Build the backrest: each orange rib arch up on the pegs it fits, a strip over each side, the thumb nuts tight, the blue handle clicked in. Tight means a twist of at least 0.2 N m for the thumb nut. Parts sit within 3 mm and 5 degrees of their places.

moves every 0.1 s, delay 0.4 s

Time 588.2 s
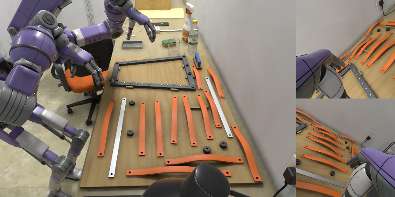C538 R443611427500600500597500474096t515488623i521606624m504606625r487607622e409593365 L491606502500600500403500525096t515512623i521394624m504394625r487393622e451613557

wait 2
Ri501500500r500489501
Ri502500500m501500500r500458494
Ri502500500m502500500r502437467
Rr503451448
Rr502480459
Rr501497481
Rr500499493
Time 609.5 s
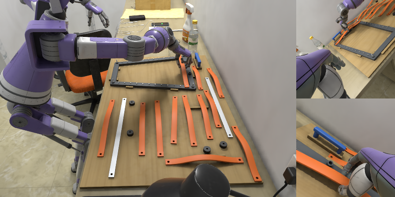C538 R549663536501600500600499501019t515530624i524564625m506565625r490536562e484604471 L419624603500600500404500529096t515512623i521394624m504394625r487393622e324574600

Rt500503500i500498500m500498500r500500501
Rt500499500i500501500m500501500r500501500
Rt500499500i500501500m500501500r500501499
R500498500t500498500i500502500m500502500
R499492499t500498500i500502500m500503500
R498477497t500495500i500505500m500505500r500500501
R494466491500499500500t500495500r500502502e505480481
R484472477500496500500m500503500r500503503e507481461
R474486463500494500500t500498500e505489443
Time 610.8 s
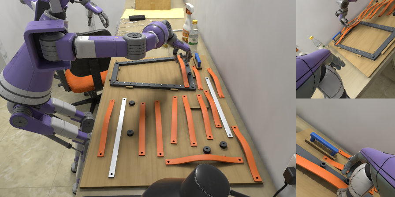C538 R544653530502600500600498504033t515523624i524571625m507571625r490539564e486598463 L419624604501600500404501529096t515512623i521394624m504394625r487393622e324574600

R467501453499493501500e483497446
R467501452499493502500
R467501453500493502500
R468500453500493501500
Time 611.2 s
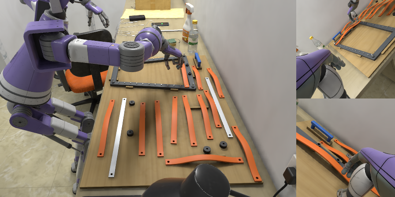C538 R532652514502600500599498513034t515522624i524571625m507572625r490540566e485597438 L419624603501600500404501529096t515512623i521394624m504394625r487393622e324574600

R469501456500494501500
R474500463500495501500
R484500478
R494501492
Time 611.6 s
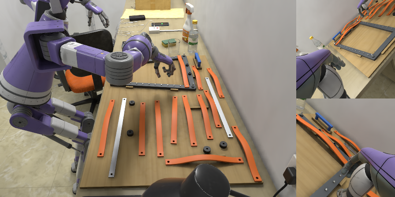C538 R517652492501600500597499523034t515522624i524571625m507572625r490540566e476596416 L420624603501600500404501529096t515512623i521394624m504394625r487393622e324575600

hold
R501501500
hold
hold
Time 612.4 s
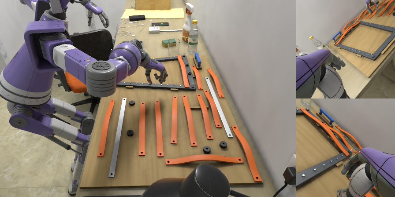C538 R508652480501600500596499529034t515522624i524571625m507572625r490540566e463596400 L419624603500600500404500529096t515512623i521394624m504394625r487393622e324574600

B444499446
B439499441
B439499441
B443499445
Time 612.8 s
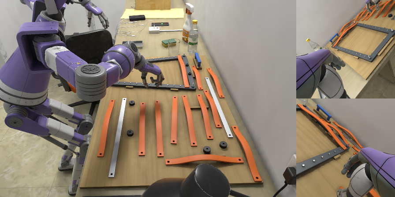C538 R501653471500600500597500524034t515522624i524571625m507572625r490540566e455596395 L419624599500600500406500534096t515512623i521394624m504394625r487393622e323574600

B450499451
B462499462
B477499477
hold
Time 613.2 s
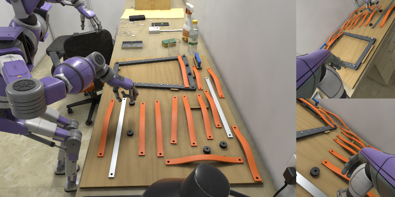C538 R470652443501600500600499507034t515522624i524571625m507572625r490540566e415596376 L411624582500600500413500549096t515512623i521394624m504394625r487393622e318574600

hold
hold
hold
hold
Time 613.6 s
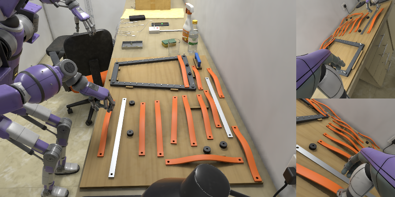C538 R451652429501600500600499498034t515522624i524571625m507572625r490540566e385596367 L405624574501600500418501557096t515512623i521394624m504394625r487393622e314574601

hold
hold
R501512499
R502523498
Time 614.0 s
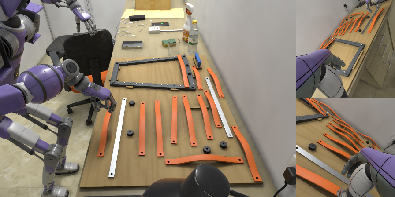C538 R452652430501600500600499498034t515522624i524571625m507572625r490540566e386596367 L406624574500600500418500557096t515512623i521394624m504394625r487393622e315574601

R503530497
R503529498500500501500
R501525499
R500518500
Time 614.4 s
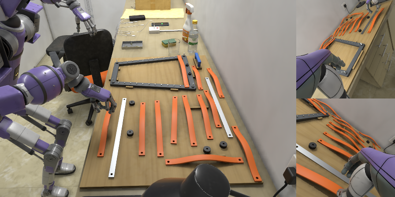C538 R452655429500600500600500498034t515522624i524571625m507572625r490540566e385597367 L406624574500600500418500557096t515512623i521394624m504394625r487393622e315574601

R500510500
R500504500
hold
hold
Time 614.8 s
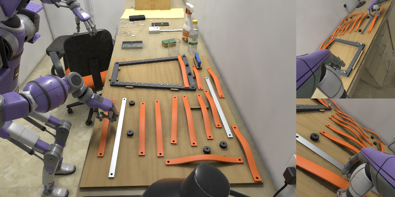C538 R453666429499600500600501498034t515522624i524571625m507572625r490540566e386601368 L406624574500600500418500557096t515512623i521394624m504394625r487393622e314574601

R500499500500499499500t500505500i500495500m500495500
R501498500
Rt500505500i500495500m500495500
Rt500504500i500495500m500495500
Rt500504500i500495500m500495500
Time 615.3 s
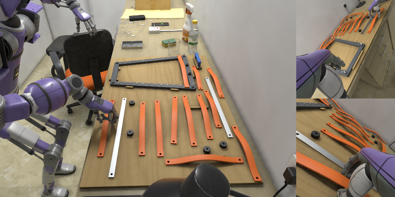C538 R453668429500600500600500498034t515522624i524571625m507572625r490540566e387602368 L406624574500600500418500557096t515512623i521394624m504394625r487393622e314574601

Rt500499500i500495500m500495500
Rt500503499i500499499m500499499
Rt501509498i499497499m500498499r500500498
Rt502515496i499496498m499496498r500500497
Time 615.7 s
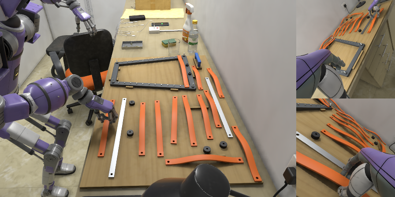C538 R453667429500600500600500499022t515528624i524565626m507565626r490540566e386602368 L406624574500600500418500557096t515512623i521394624m504394625r487393622e314574601

Ri499494498r500500497
Rm500494497r500498499
Rr500498499
Rt501512497r500498499
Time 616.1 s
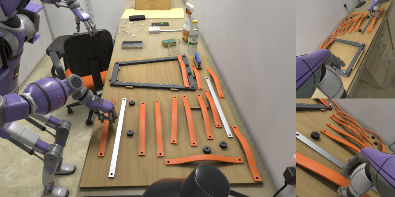C538 R453667429500600500600500499020t515528624i524564625m507564626r490540565e386602368 L406624574500600500418500557096t515512623i521394624m504394625r487393622e314574601

Rr500498499
Rr500498500
hold
hold
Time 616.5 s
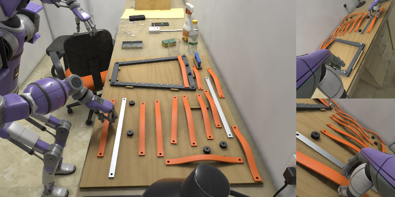C538 R453667429500600500600500499019t515529624i524564625m507563625r490538562e386602368 L406624574500600500418500557096t515512623i521394624m504394625r487393622e314574601

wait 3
R500496500
R500490500
R500475500
R501463502e499485498
R508461514500501499500e514485507
R517468528500501498500e528490515
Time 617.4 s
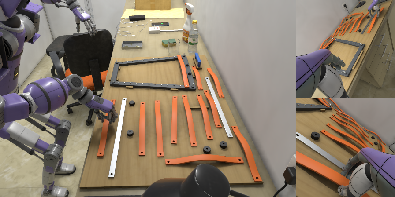C538 R453666429500600500600500499019t515529624i524564625m507563625r490536562e386602368 L406624574500600500418500557096t515512623i521394624m504394625r487393622e314574601

R524483539500502497500e540498526
R528494544500502496500e544503534
R529499548500502496500e545504540
R529500548500502496500e540503540
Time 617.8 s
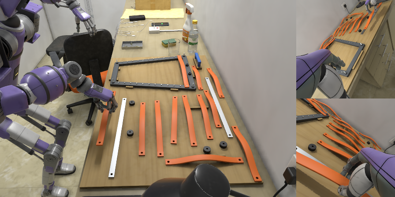C538 R456653432502600500600498498019t515529624i524564625m507563625r490536562e387597368 L406624574500600500418500557096t515512623i521394624m504394625r487393622e315574601

R529499547500502495500
R529499548500502495500
R528500547499502496500
R529500548499501496500e525502548
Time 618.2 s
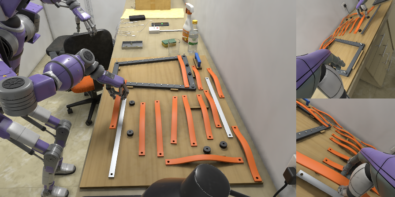C538 R467650450506600500600494496019t515529624i524563625m507563625r490536562e405597381 L406624574500600500418500557096t515512623i521394624m504394625r487393622e315574601

R529501547500501495500e521502549
R530500547500502495500e517502550
R529500547500502495500e514504553
R529500546500502495500e510503554
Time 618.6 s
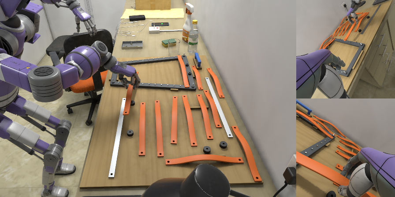C538 R480650469512599499599488493019t515529624i524563625m507563625r490536562e419599399 L406624574500600500418500557096t515512623i521394624m504394625r487393622e314575600

R529501546500502495500e506503557
R529500546499502495500
R527500544499501495500
R524500538500501496500
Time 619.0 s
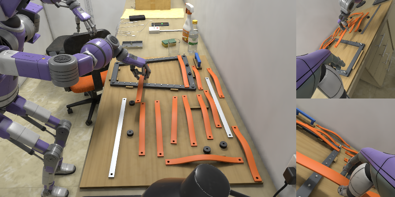C538 R491650486517599498598483491019t515529624i524563625m507563625r490536562e427600421 L406624574500600500418500557096t515512623i521394624m504394625r487393622e315574601

R514500522
R506500508
R502500499
R501500499500500499500
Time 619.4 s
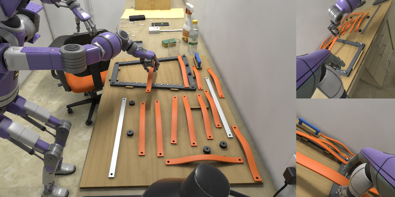C538 R504650507523597496597477488019t515529624i524563625m507563625r490536562e428601445 L406624574500600500418500557096t515512623i521394624m504394625r487393622e315574601

R500500500
B501500501
B509499505
B523498514
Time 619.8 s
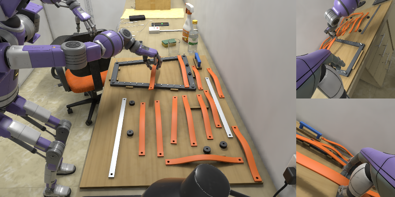C538 R507649510524597497596476487019t515529624i524563625m507563625r490536562e426602454 L406624574500600500418500557096t515512623i521394624m504394625r487393622e315574601

B540497523
B551496530
B558496534
B558496534
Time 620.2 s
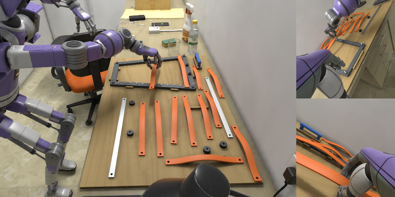C538 R508649512525597497596475488019t515529624i524563625m507563625r490536562e428602454 L406624575501600500417501556096t515512623i521394624m504394625r487393622e315574600

B552496530
B538497522
B523498514
hold
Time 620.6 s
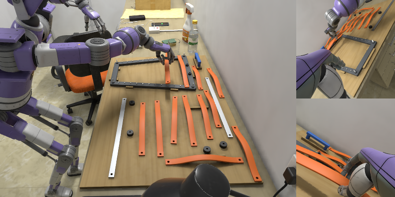C538 R527649526525597499597475497019t515529624i524563625m507563625r490536562e448602461 L420624580501600500413501548096t515512623i521394624m504394625r487393622e325575598

hold
hold
hold
hold
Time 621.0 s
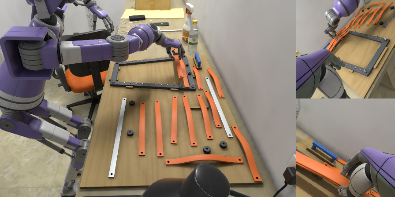C538 R539650536524597500597476502019t515529624i524563625m507563625r490536562e467602468 L430624584500600500410500543096t515512623i521394624m504394625r487393622e335575596

hold
hold
R500511500
R501523501
